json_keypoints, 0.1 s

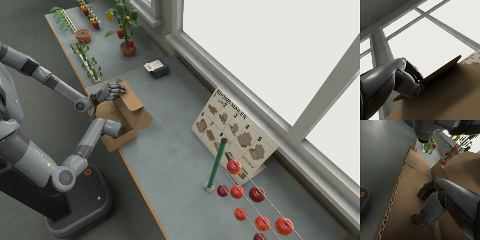R 417 -79 819, 1 0 -100, 31 95 0, 49, tips 16 13 123, 26 79 125, 6 80 124, -16 80 121. L 535 -1 1012, 92 -17 -36, -35 8 -93, 0, tips 16 -43 121, 25 -59 125, 6 -60 126, -13 -58 123. Base. Camera 324 -862 1895, 34 50 -80, 84 -54 2
{"right": {"points": [415.8, -79.5, 938.8, 406.2, -112.2, 818.7, 427.7, -46.5, 819.0], "thumb": [16.2, 13.5, 123.4], "index": [26.4, 78.7, 124.6], "middle": [5.6, 79.6, 124.4], "ring": [-15.5, 79.7, 121.0]}, "left": {"points": [425.4, 19.5, 1055.8, 531.8, 0.1, 1003.0, 538.9, -1.5, 1021.7], "thumb": [16.3, -42.8, 121.4], "index": [24.5, -58.6, 124.7], "middle": [5.6, -59.9, 126.2], "ring": [-13.5, -57.6, 122.9]}, "base": [0.0, 0.0, 0.000]}

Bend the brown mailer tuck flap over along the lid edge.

{"right": {"points": [415.9, -81.9, 928.8, 408.8, -106.1, 808.4, 425.6, -54.5, 809.3], "thumb": [17.1, 22.6, 122.7], "index": [26.4, 78.7, 125.6], "middle": [5.6, 80.4, 124.2], "ring": [-15.7, 79.6, 121.0]}, "left": {"points": [425.0, 20.0, 1045.5, 528.5, -0.5, 987.4, 536.5, -2.1, 1005.7], "thumb": [22.1, -72.8, 103.8], "index": [22.4, -36.6, 114.8], "middle": [5.6, -41.7, 118.2], "ring": [-12.1, -45.6, 118.1]}, "base": [-0.2, 0.0, 0.000]}
